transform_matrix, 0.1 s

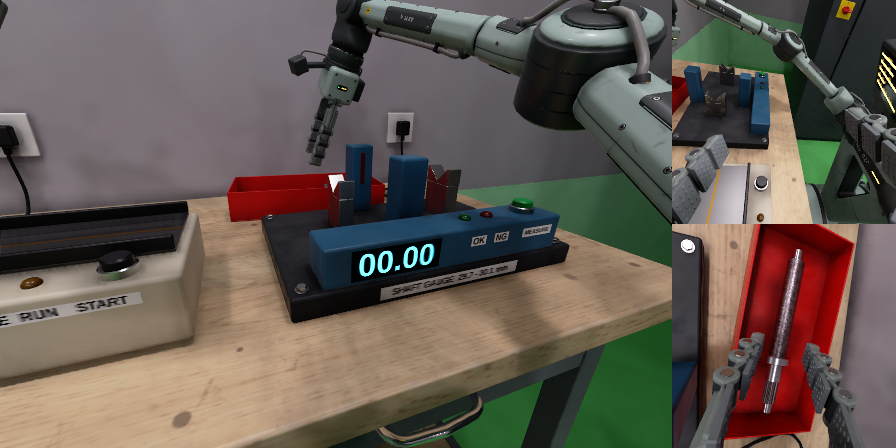R 753 -197 101, 34 23 -91, 94 -12 32, 44. L 428 120 266, -16 -93 -32, -92 2 39, 116. Camera 156 -31 174, 88 -31 -36, -33 -94 0
right matrix: 0.038 0.940 0.338 0.753 0.964 -0.123 0.234 -0.197 0.262 0.318 -0.911 0.101; gripper: 0.044
left matrix: 0.361 -0.919 -0.157 0.428 -0.358 0.019 -0.933 0.120 0.861 0.393 -0.323 0.266; gripper: 0.116

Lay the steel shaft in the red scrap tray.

right matrix: 0.039 0.943 0.331 0.741 0.964 -0.123 0.236 -0.200 0.263 0.310 -0.914 0.132; gripper: 0.084
left matrix: 0.361 -0.919 -0.157 0.428 -0.358 0.018 -0.933 0.120 0.861 0.394 -0.323 0.266
